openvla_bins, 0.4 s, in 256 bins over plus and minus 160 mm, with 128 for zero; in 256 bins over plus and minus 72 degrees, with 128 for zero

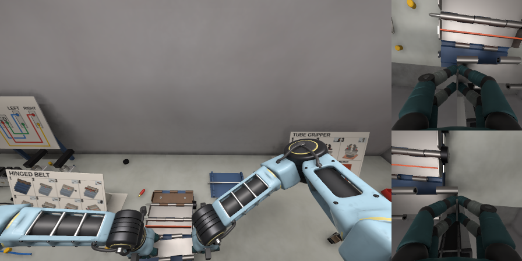R 30 397 494, -1 75 66, 100 -4 6, 0, tips 19 -6 130, 19 7 130, -19 7 130, -19 -6 131. L -167 405 482, 1 76 65, 100 -6 6, 0, tips 19 7 130, 19 -5 130, -19 -5 130, -19 7 131. Base. Camera 770, 0 -76 -66

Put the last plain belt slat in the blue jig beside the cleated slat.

125 127 129 128 128 128 0 128 128 129 128 127 127 128 128 128 128 128 128 125 128 130 128 128 128 0 128 128 128 128 128 128 128 128 128 128 128 128 128 128 128
